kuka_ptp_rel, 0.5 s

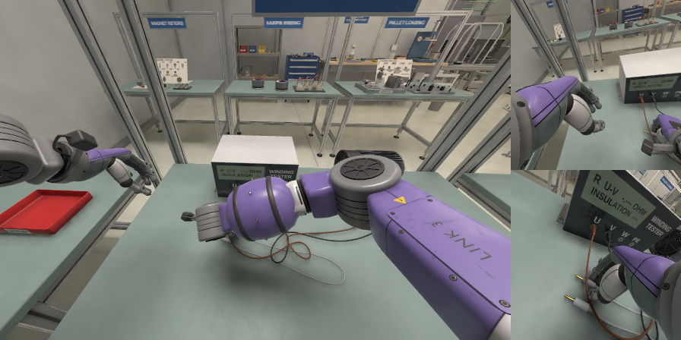R joints 101 -1 -112 90 45 -86 125, 466 88 15, 1 4 -100, 93 -37 0, 18, tips 15 30 124, 24 63 125, 6 63 125, -10 40 66. L joints 123 90 -96 135 66 -62 79, 432 275 241, 13 -35 -93, -94 -34 0, 23, tips 15 -27 124, 24 -65 125, 6 -66 125, -10 -40 66. Torso joints 471. Base. Camera 152 4 521, 78 4 -63, 5 -100 0

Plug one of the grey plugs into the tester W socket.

R: PTP_REL {A1 0.04, A2 0.39, A3 -0.03, A4 0.29, A5 -0.89, A6 1.03, A7 -0.09}
R: GRIP(18.3)
L: GRIP(23.7)
